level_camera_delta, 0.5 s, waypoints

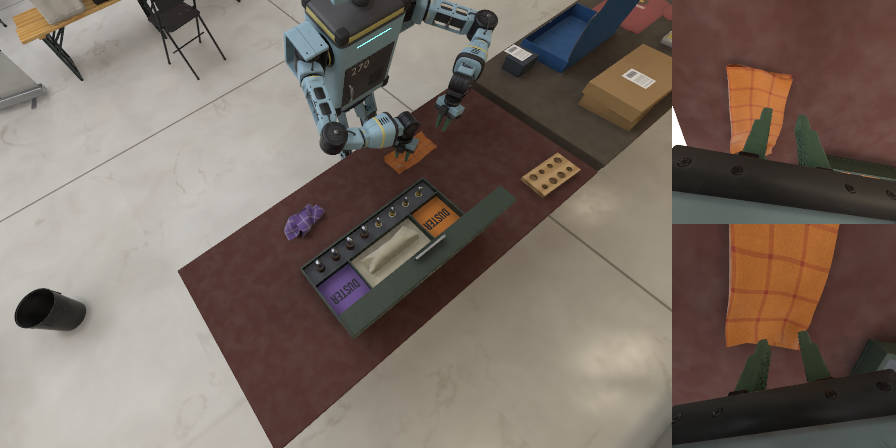R 196 1171 918, 0 100 0, 88 0 -47, 34. L 373 1105 1025, -16 98 -12, 60 0 -80, 28. Base. Camera 2036, -8 89 45, 100 9 0

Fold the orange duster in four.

R491499503500457500506 L525459497490500513500 B500500500
